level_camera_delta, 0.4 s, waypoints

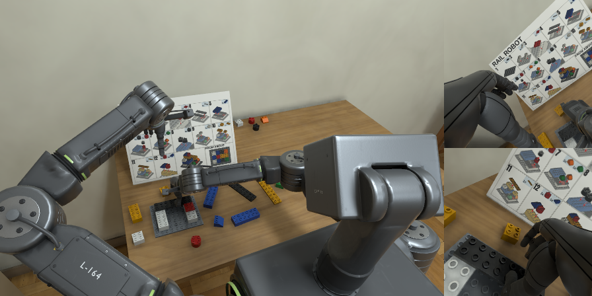R -134 755 621, -20 98 -7, -34 0 94, 27, tips 13 12 90, 13 66 91, 5 37 62, -8 34 55, -18 33 50. L -153 473 582, 0 100 0, 37 0 -93, 81, tips 13 10 103, 18 -89 104, 3 -90 105, -11 -90 102, -24 -88 86. Base. Camera 789, 3 64 76, 100 -4 0

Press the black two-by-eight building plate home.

R501515501500500500499t501501500i500500500m500500500r500500499l500500500 L500501500500500500500 B500500500
